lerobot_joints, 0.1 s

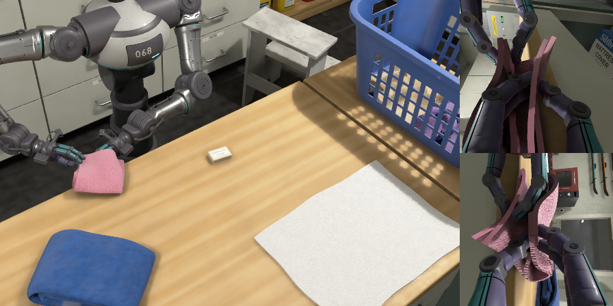R joints 28 107 95 121 -125 48 9, 256 -288 30, 79 60 -13, 11 8 99, 2, tips 0 -9 98, 8 4 99, -8 4 98. L joints 36 -9 107 81 -149 -18 2, 270 -254 3, 24 -96 -15, -4 15 -99, 1, tips 0 5 97, 8 -6 98, -8 -9 97. Torso joints 297. Camera 1234 -649 1076, -53 46 -71, 61 79 5
{"right_j1.pos": 28.2, "right_j2.pos": 106.8, "right_j3.pos": 95.0, "right_j4.pos": 121.3, "right_j5.pos": -125.4, "right_j6.pos": 47.8, "right_j7.pos": 9.1, "right_grip.pos": 2, "right_thumb_x.pos": 0.0, "right_thumb_y.pos": -8.8, "right_thumb_z.pos": 97.9, "right_index_x.pos": 7.6, "right_index_y.pos": 4.0, "right_index_z.pos": 98.8, "right_middle_x.pos": -7.6, "right_middle_y.pos": 4.4, "right_middle_z.pos": 98.1, "left_j1.pos": 36.2, "left_j2.pos": -8.7, "left_j3.pos": 106.5, "left_j4.pos": 81.4, "left_j5.pos": -149.1, "left_j6.pos": -18.2, "left_j7.pos": 1.6, "left_grip.pos": 2, "left_thumb_x.pos": 0.0, "left_thumb_y.pos": 5.3, "left_thumb_z.pos": 96.8, "left_index_x.pos": 7.6, "left_index_y.pos": -6.0, "left_index_z.pos": 97.6, "left_middle_x.pos": -7.6, "left_middle_y.pos": -8.6, "left_middle_z.pos": 97.4, "t1.pos": 296.7}

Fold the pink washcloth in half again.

{"right_j1.pos": 28.2, "right_j2.pos": 106.2, "right_j3.pos": 94.5, "right_j4.pos": 120.9, "right_j5.pos": -125.3, "right_j6.pos": 47.9, "right_j7.pos": 8.5, "right_grip.pos": 0, "right_thumb_x.pos": 0.0, "right_thumb_y.pos": 13.6, "right_thumb_z.pos": 85.3, "right_index_x.pos": 7.6, "right_index_y.pos": -13.6, "right_index_z.pos": 89.1, "right_middle_x.pos": -7.6, "right_middle_y.pos": -11.8, "right_middle_z.pos": 89.7, "left_j1.pos": 36.3, "left_j2.pos": -8.8, "left_j3.pos": 106.7, "left_j4.pos": 81.7, "left_j5.pos": -149.1, "left_j6.pos": -18.5, "left_j7.pos": 1.7, "left_grip.pos": 0, "left_thumb_x.pos": 0.0, "left_thumb_y.pos": -15.6, "left_thumb_z.pos": 82.6, "left_index_x.pos": 7.6, "left_index_y.pos": 11.3, "left_index_z.pos": 88.2, "left_middle_x.pos": -7.6, "left_middle_y.pos": 8.9, "left_middle_z.pos": 88.7, "t1.pos": 296.7}
